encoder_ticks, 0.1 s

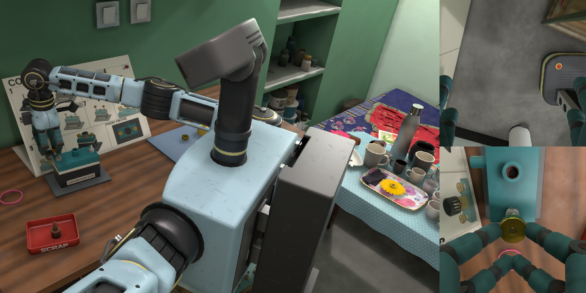R joints 88 4 -74 37 -105 98 59, 619 -92 137, 0 -1 -100, -89 46 -1, 18, tips 19 -17 131, 19 18 131, -19 5 130, -19 -6 130. L joints 31 119 -26 111 -64 88 -83, 337 472 221, 0 0 -100, 0 -100 0, 112, tips 19 66 131, 19 -66 131, -19 -66 131, -19 66 131. Torso joints 635. Base. Camera -160 576 811, 32 -78 -55, -89 -44 11
3053,2092,1210,2467,859,3165,2717,18,19,-17,131,19,18,131,-19,5,130,-19,-6,130,2396,3405,1750,3316,1320,3046,1100,112,19,66,131,19,-66,131,-19,-66,131,-19,66,131,635,0,0,2048

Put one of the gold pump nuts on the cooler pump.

3050,2099,1210,2477,859,3166,2719,3,19,-7,127,19,2,125,-19,-8,123,-19,8,123,2396,3405,1750,3316,1320,3046,1101,112,19,66,131,19,-66,131,-19,-66,131,-19,66,131,635,0,0,2048
